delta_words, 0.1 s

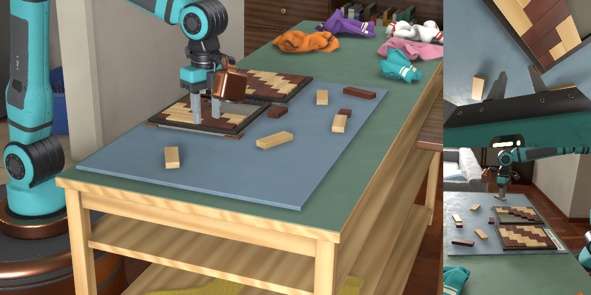R -41 542 1526, 0 100 1, 79 -1 62, 45. Camera 612, 0 38 93, 100 1 0

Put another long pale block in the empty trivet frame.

R left 30 near 50 cw 12
